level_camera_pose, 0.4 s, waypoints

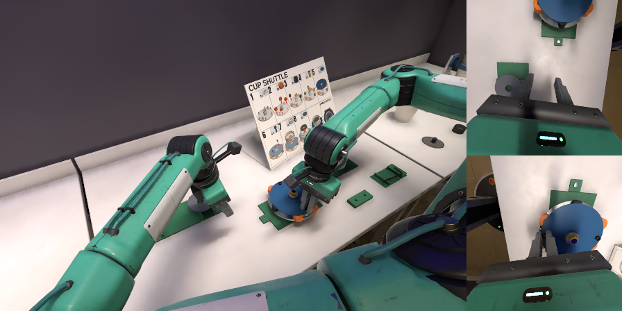R 203 551 447, 0 100 -2, -70 1 71, 9. L -21 523 432, 32 94 13, 39 0 -92, 44. Base. Camera 1471, 0 64 77, 100 0 0
R551638362500600498430501571009 L495631358532594513539500408044 B500500500

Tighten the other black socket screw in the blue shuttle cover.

R551638362499600499487501599007
